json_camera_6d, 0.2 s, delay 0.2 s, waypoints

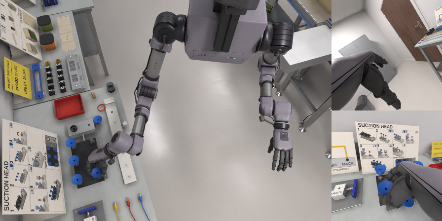R -311 281 1193, -11 86 50, -97 -20 12, 34, tips 15 21 124, 23 70 125, 5 70 125, -12 43 56, -28 40 51. L 476 216 1178, -7 86 50, 10 -49 87, 96, tips 15 12 123, 26 -105 124, 5 -106 125, -16 -106 122, -40 -102 103. Base. Camera 1306, 1 -50 -87
{"right": {"position": [-0.311, 0.281, 1.193], "rotation": [-0.207, 0.472, -0.857, -0.972, -0.200, 0.125], "gripper": 0.034, "thumb": [0.015, 0.021, 0.124], "index": [0.023, 0.070, 0.125], "middle": [0.005, 0.070, 0.125], "ring": [-0.012, 0.043, 0.056], "little": [-0.028, 0.040, 0.051]}, "left": {"position": [0.476, 0.216, 1.178], "rotation": [-0.993, -0.108, 0.049, 0.096, -0.492, 0.865], "gripper": 0.096, "thumb": [0.015, 0.012, 0.123], "index": [0.026, -0.105, 0.124], "middle": [0.005, -0.106, 0.125], "ring": [-0.016, -0.106, 0.122], "little": [-0.040, -0.102, 0.103]}, "base": [0.000, 0.000, 0.000]}

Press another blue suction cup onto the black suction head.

{"right": {"position": [-0.310, 0.282, 1.196], "rotation": [-0.207, 0.472, -0.857, -0.972, -0.200, 0.125], "gripper": 0.020, "thumb": [0.019, 0.051, 0.115], "index": [0.022, 0.054, 0.120], "middle": [0.005, 0.055, 0.119], "ring": [-0.012, 0.042, 0.056], "little": [-0.028, 0.040, 0.051]}, "left": {"position": [0.476, 0.216, 1.178], "rotation": [-0.994, -0.104, 0.043, 0.089, -0.493, 0.866], "gripper": 0.096, "thumb": [0.015, 0.012, 0.123], "index": [0.026, -0.105, 0.124], "middle": [0.005, -0.106, 0.125], "ring": [-0.016, -0.106, 0.122], "little": [-0.040, -0.102, 0.103]}, "base": [0.000, 0.000, 0.000]}
